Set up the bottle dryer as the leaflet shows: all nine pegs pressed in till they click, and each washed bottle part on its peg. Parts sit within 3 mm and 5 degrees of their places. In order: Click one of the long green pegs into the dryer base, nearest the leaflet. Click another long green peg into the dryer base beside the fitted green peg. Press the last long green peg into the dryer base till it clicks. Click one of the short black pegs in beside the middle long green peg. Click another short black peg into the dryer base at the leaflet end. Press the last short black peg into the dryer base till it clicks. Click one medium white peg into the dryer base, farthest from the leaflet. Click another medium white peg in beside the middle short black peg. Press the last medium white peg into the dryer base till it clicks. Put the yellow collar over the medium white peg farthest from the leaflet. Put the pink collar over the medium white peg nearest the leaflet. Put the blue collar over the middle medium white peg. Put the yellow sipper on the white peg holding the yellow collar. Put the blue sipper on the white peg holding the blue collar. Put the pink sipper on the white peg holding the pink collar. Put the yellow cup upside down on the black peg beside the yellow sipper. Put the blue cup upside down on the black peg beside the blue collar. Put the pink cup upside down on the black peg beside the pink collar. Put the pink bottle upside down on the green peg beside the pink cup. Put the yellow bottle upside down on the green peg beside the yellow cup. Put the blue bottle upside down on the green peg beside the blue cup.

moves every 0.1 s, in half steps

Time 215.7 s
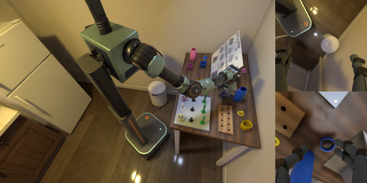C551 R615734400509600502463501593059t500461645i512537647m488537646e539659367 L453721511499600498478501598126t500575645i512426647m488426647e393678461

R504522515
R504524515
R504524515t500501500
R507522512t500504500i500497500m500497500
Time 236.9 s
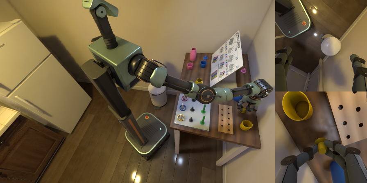C551 R631732363501600498421502562011t500486645i512514646m488515646e553661357 L453739511499600498478501598126t500575645i512426647m488426647e393699461

R496456498e503458504 L497458501e502460501
R497458501e502458505 L497460501e502460501
R497456501e501458503 L497458501e502458501
R496456500e501458503 L498458499e502458501
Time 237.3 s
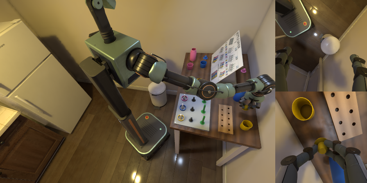C551 R631725363500600498421501562011t500486645i512514646m488515646e554652357 L453732511499600498478501598126t500575645i512426647m488426647e393690461

R496452500e501456503 L498456499e502458501
R496456500e503458504 L497460501e502458501
R497456501e502456505 L497458501e502458501
R496458500e503458504 L496458500e502460501
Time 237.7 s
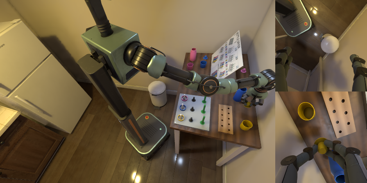C551 R631715363500600498421501562011t500486645i512514646m488515646e554643357 L453722511499600498478501598126t500575645i512426647m488426647e394681461

R496456500e501458503 L498458499e502460501
R496458498e502456505 L498462499e501458498
R496468498e504458511 L496470500e501460498
R497478501 L496482500
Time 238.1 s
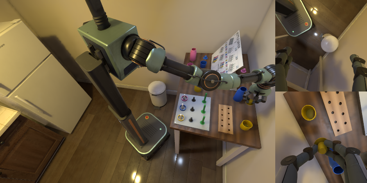C551 R631707362500600498421501562011t500486645i512514646m488515646e554634357 L453714511499600498478501598126t500575645i512426647m488426647e393672461

L497494501
hold
hold
hold
hold
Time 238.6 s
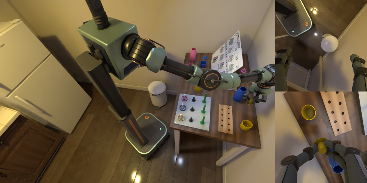C551 R631707363500600498421501562011t500486645i512514646m488515646e554633357 L453714511499600498478501598126t500575645i512426647m488426647e393671461

R486496502500504500500
R473496505500506500500
R460498509500508500500
R451498514500512500500
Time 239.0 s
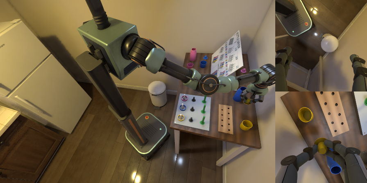C551 R627707364501600498424502565011t500486645i512514646m488514646e549637351 L453714511499600498478501598126t500575645i512426647m488426647e393671461

R438498519500514500500
R429496523500516500500
R423498525502518501500
R426498524502520501500
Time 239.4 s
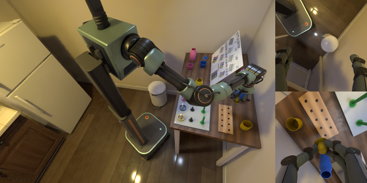C551 R614707368501600497431502572011t500486645i512514646m488514646e541640338 L453714511499600498478501598126t500575645i512426647m488426647e393671461

R425498526502520501500
R427498527502518501500
R427498527502518501500
R431498524501518503500
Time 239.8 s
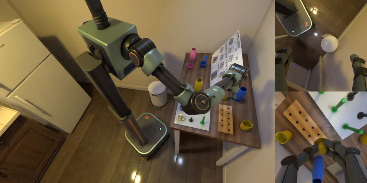C551 R597708375501600498443502582011t500486645i512514646m488514646e534638328 L453714511499600498478501598126t500575645i512426647m488426647e394671461

R430500521499522502500
R428502521500528500500
R428502521502530501500
R427502518502528501500
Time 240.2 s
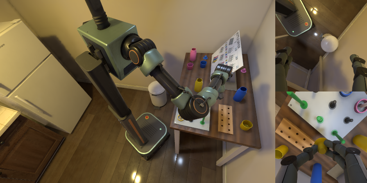C551 R581708380500600498460502592011t500486645i512514646m488514646e530636322 L453714511499600498478501598126t500575645i512426647m488426647e394671461

R425504517500528500500
R423504516500530500500
R423504512501530503500
R423508507501526503500
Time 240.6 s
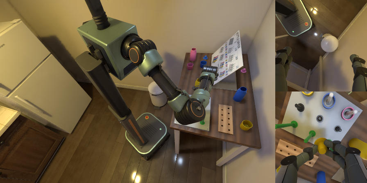C551 R567710383500600498479502598011t500486645i512514646m488514646e525635317 L453714511499600498478501598126t500575645i512426647m488426647e394671461

R425512495500516500500
R425514481
R427516471
R432520467e485460471
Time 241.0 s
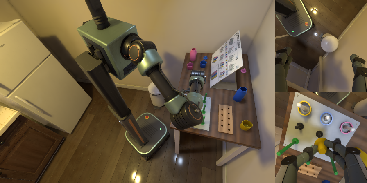C551 R550713380500600498488502599011t500486645i512514646m488514646e521630311 L453714511499600498478501598126t500575645i512426647m488426647e394671461

R432522465
R436520462
R439520457
R443518452
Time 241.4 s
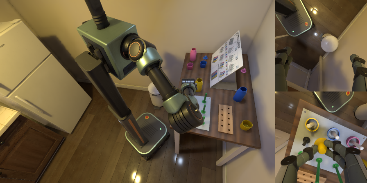C551 R536718372499600498488502599011t500486645i512514646m488514646e519620305 L453714511499600498478501598126t500575645i512426647m488426647e394671461

R454516458
R466516466
R477516473
R487514480
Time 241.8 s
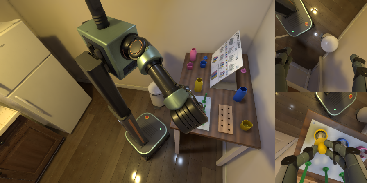C551 R528722364499600499488501599011t500486645i512514646m488514646e520613303 L453714511499600498478501598126t500575645i512426647m488426647e394671461

R494508490
hold
hold
hold
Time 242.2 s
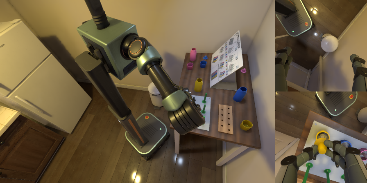C551 R528723363499600498488502599011t500486645i512514646m488514646e518614303 L453714511499600498478501598126t500575645i512426647m488426647e394671461

hold
hold
R500498500
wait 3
R499500502
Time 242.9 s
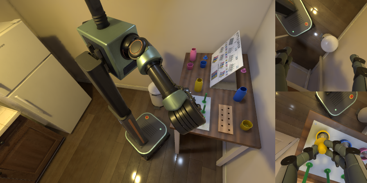C551 R528723363499600498488502599011t500486645i512514646m488514646e519614303 L453714511499600498478501598126t500575645i512426647m488426647e394671461

R498504504
R496506505
R496506503
R497506501
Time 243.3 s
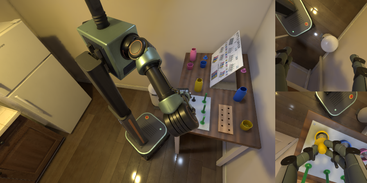C551 R528725364499600498488501599011t500486645i512514646m488514646e514618302 L453714511499600498478501598126t500575645i512426647m488426647e394671461

R498508499
R500508500
R500508500
R498508499
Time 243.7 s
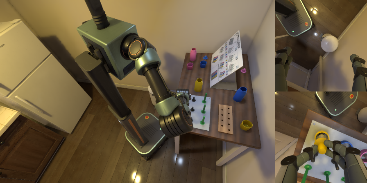C551 R528727364499600498488501599011t500486645i512514646m488514646e509622302 L453714511499600498478501598126t500575645i512426647m488426647e394671461

R498508499
R497508501
R499508502
R499508502
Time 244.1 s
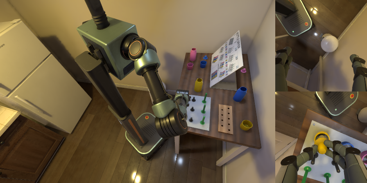C551 R528729364499600498488501599011t500486645i512514646m488514646e505625303 L453714511499600498478501598126t500575645i512426647m488426647e394671461

R498508499
R498506499
R498506499
R497508501
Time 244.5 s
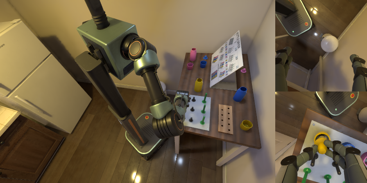C551 R528731364499600498488501599011t500486645i512514646m488514646e502628303 L453714511499600498478501598126t500575645i512426647m488426647e394671461

R498498499
hold
R500500500
hold
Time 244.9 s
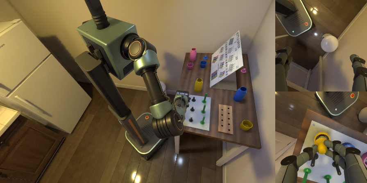C551 R528731364499600498488502599011t500486645i512514646m488514646e502628303 L453714511499600498478501598126t500575645i512426647m488426647e394671461

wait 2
Rt500509497i500493498m500493498
Rt500504499i500497499m500497499
Rt500499500i500501500m500501500
Rt500498500i500502500m500502500
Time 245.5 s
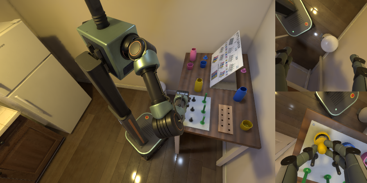C551 R528731364499600498488502599013t500485646i512515646m488515646e503628303 L453714511499600498478501598126t500575645i512426647m488426647e394671461

Rt500497500i500503500m500503500
Rt500496500i500504500m500504500
Rt500490500i500510500m500510500
Rt500489500i500510500m500510500
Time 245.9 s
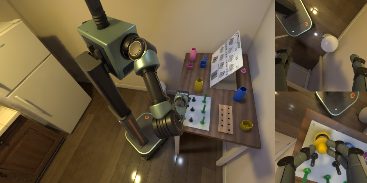C551 R528731364499600498488502599023t500480646i512519646m488520646e502628303 L453714511499600498478501598126t500575645i512426647m488426647e394671461

Ri500508500
hold
hold
Ri500501500
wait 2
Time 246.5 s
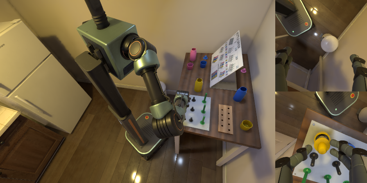C551 R528731364499600498488502599039t500471646i512527646m488527646e502628303 L453714511499600498478501598126t500575645i512426647m488426647e394671461

R500488500 L497498501500498500500t500499500i500501500m500501500
R500476500 L495496502500496500500t500493503i500505502m500506502
R500462504 L493496505500492500500t500497500i500503500m500503500
R501454512t500496500i500504500m500504500 L492494507500488500500t500492500i500508500m500508500
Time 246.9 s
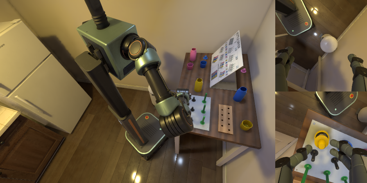C551 R528725364499600498488501599039t500471646i512528646m488527646e510621302 L452714512499600498474501597123t500571647i512430648m488430647e393671462

R506456534 L492492507500486500500t500492498i500510499m500509499
R513466555i500504500m500504500 L489492508500486500500t500493501i500504501m500504501
R516470568t500495500i500505500m500505500 L487492509500484500500t500482503i500513503m500513503
R514472571500496500500 L487490509500484500500t500498499i500505499m500505499
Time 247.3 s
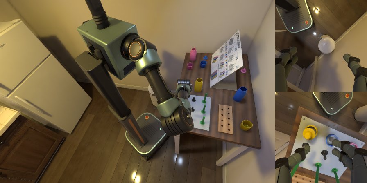C551 R532718376499600498488501599050t500466646i512533646m488533646e511627305 L450712513499600498463501593098t500557648i512441649m488441649e390670465

R514478571500490500500t500495500i500505500m500505500 L486490511501484498500t500496498i500507498m500507498
R514484571500486500500m500504500 L489490510501484498500t500498498i500504498m500505498
R515486574500482500500t500495500i500505500m500505500 L489492510500484500500t500494499i500509499m500509499
R515488574500482500500 L489490510500484500500t500493500i500511500m500511500
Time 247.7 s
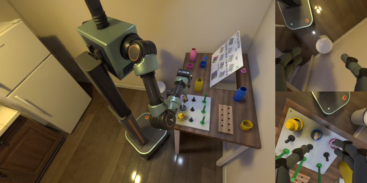C551 R535714392499600499477501597059t500461646i512538646m488538646e498651320 L448710515499600499452501588086t500553646i512450647m488450647e386669469

R513488573501482498500t500495500i500505500m500505500 L489490510498484499500t500492500i500512500m500512500
R513490571501482498500 L488492507498484499500t500492500i500512500m500512500
R512490562498486499500t500496500i500504500m500504500 L488494506500486500500t500493500i500512500m500512500
R511492552498488499500t500497500i500504500m500504500 L491494505500488500500t500493500i500512500m500512500
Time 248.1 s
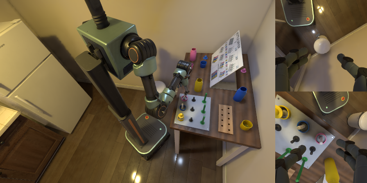C551 R538712406499600498465501594068t500457646i512542646m488542646e490666344 L446709517500600498443501582063t500544646i512464647m488464647e382667474

R506494538500490500500 L494494504500490500500t500493500i500506500m500506500
R504496524500494500500 L495494502500494500500t500490500i500505500m500505500
R503496512501496498500t500499500 L496496498t500488500i500504500m500504500
Lt500493499i500507499m500507499
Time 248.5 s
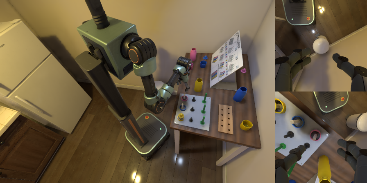C551 R539712412500600498461501592072t500455646i512544646m488544646e488669354 L445708518500600498439502580045t500533646i512471647m488471647e380666476

Lt500483495i500516496m500516496
Lt500496499i500503499m500503499
Lt500500501i500496501m500496501
Lt500505502
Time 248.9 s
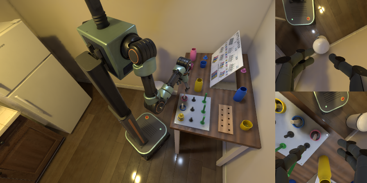C551 R539712411500600498461501592072t500455646i512544646m488544646e488669354 L445708518500600498440502580035t500527645i512475646m488475646e380666475

hold
R497500496
hold
hold
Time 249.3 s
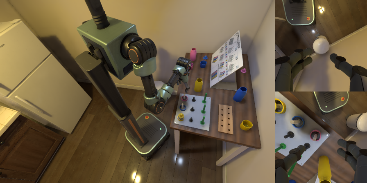C551 R539712411500600498461501592072t500455646i512544646m488544646e488669354 L445708518500600498440502580039t500528645i512472647m488472647e380666475

R499498497
hold
B500500498
B502501493
B504502484
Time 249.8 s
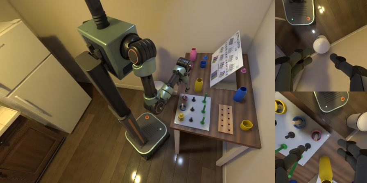C551 R539712410500600498462501593072t500455646i512544646m488544646e488669353 L447708518500600498441502581039t500528645i512472647m488472647e381666476

B506503476
B508504468
B511504460
B513505453
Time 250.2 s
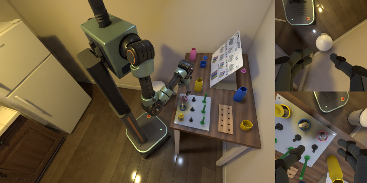C551 R541712403500600498472501596072t500455646i512544646m488544646e484669352 L460708520500600498450502586039t500528645i512472647m488472647e390666484

B514506445
B515506440
B517506435
B519507429
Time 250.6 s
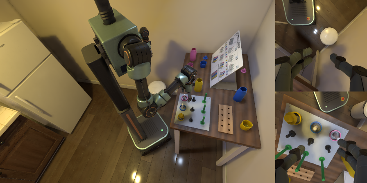C551 R542712391499600499488501599072t500455646i512544646m488544646e477669350 L482708520499600498464502593039t500528645i512472647m488472647e408666497

B520508426
B520508424
B521508420
B521508418
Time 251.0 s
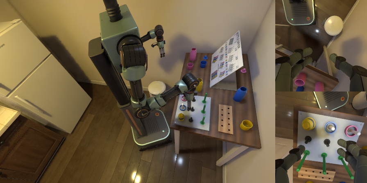C551 R540712372499600499515501599072t500455646i512544646m488544646e468669349 L516708513499600498490502600039t500528645i512472647m488472647e435666509

B521508418
B521508419
B521508420
B521508421
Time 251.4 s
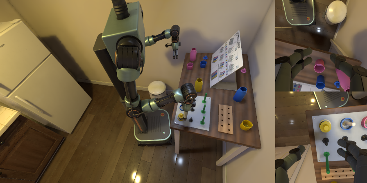C551 R535712357499600499536501593072t500455646i512544646m488544646e458669351 L541708500498600499512502599039t500528645i512472647m488472647e466666514

B520508424
B519507428
B517507432
B516507436
